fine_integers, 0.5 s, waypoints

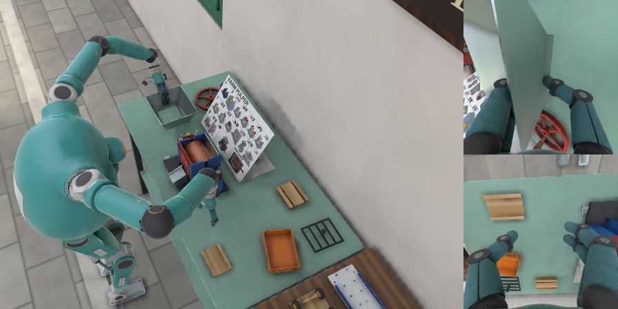R 403 -346 171, 0 0 -100, -3 100 0, 74, tips 0 -46 146, 12 45 147, -12 45 147. L 498 393 81, 2 -64 -77, -2 77 -64, 0, tips 0 11 144, 12 -4 145, -12 -3 146. Base. Camera 59 -1132 1581, 31 56 -77, 90 -44 4
40294,-34579,17052,-419,31410,43,7413,0,-4616,14560,1151,4515,14662,-1151,4500,14661,49759,39280,8118,-415,29442,-10712,0,0,1057,14370,1151,-436,14476,-1151,-304,14583,0,0,0

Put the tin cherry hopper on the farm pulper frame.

40236,-34633,17046,-417,31405,49,7472,0,-4689,14556,1151,4547,14663,-1151,4532,14662,49363,25946,21354,-317,29156,-11458,0,0,-1559,12779,1151,1466,13412,-1151,1932,13249,6,14,0
